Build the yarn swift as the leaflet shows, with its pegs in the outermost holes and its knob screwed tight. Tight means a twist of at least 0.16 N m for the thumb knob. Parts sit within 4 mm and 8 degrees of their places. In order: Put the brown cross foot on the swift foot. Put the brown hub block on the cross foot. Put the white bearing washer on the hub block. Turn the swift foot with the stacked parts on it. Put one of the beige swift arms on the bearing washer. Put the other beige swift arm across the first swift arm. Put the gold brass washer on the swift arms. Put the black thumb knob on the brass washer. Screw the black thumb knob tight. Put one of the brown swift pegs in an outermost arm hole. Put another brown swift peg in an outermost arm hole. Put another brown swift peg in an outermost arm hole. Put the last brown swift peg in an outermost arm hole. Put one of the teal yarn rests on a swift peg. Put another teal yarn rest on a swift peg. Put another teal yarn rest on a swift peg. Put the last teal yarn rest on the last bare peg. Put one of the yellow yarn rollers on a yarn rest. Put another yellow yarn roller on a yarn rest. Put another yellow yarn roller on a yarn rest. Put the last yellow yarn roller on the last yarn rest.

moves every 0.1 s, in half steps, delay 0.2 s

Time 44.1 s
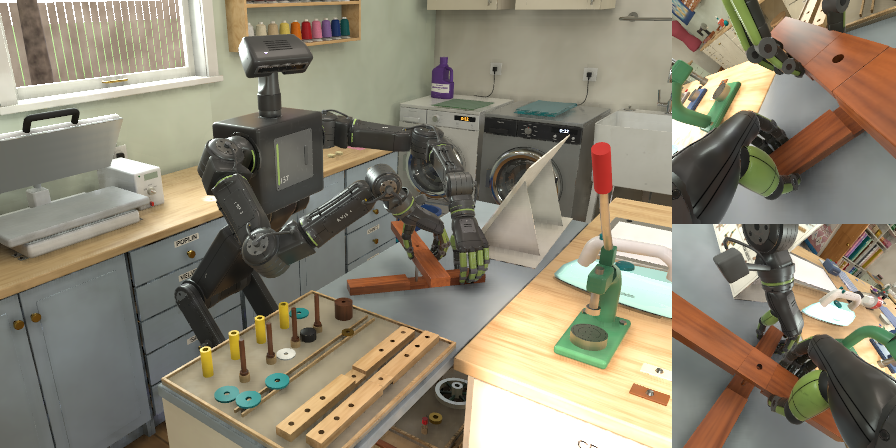C521 R547639560499600510597499523037t516522624i521574625m504574625r488573621l473571609e460627539 L574660574500600500489500599039t515481625i521427626m505427624r488428622l472430609e565600673

R498500500
R498502502
R498500502t503542482m501487496
R498500502
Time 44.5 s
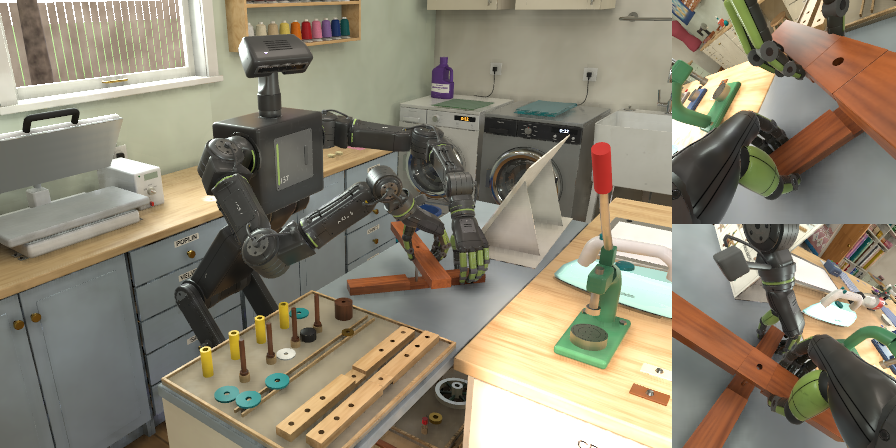C521 R548639560499599511597499524037t516522624i521574625m504574625r488573621l473571609e460628539 L574660574500600500489500599039t515481625i521427626m505427624r488428622l472430609e565600673

R498502502
R498502502
R498500500
R498500500
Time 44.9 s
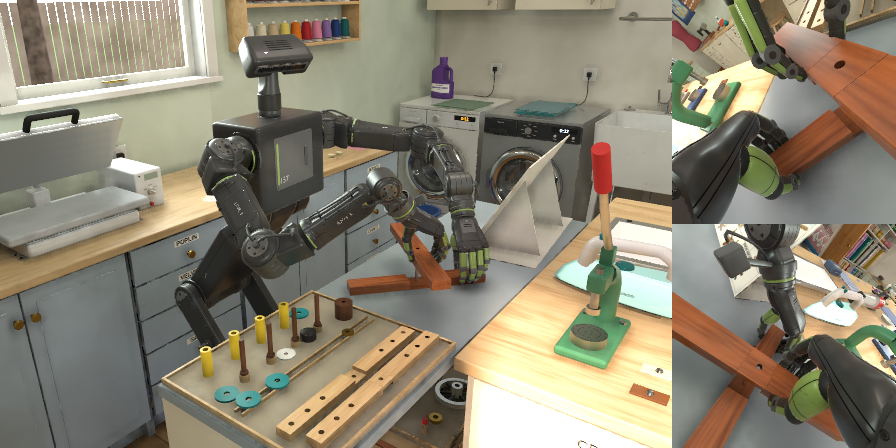C521 R548641560499599510597498524037t516522624i521574625m504574625r488573621l473571609e459628540 L574660574500600500489500599039t515481625i521427626m505427624r488428622l472430609e565600673

R498502502
R500502502
R498502502
R498502502
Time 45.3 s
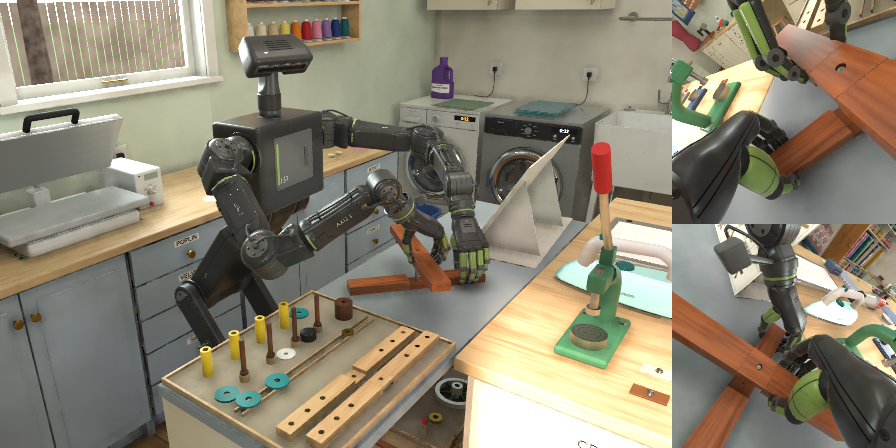C521 R548642559499599510597499524037t516522624i521574625m504574625r488573621l473571609e459629540 L574660574500600500489500599039t515481625i521427626m505427624r488428622l472430609e565600673

R498500502
R498500502502500500500
R498502502
hold
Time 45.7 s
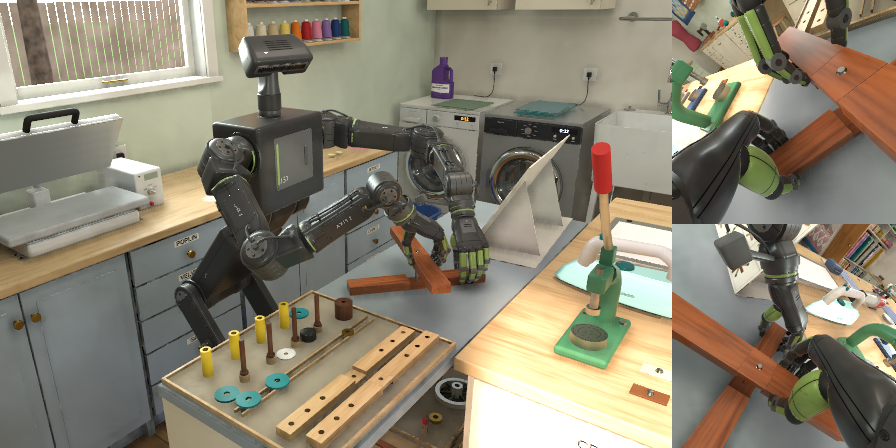C521 R548643559499599510597499524037t516522624i521574625m504574625r488573621l473571609e459629540 L574660574500600500489500599039t515481625i521427626m505427624r488428622l472430609e565600673

Rt502542483
hold
hold
R498498502
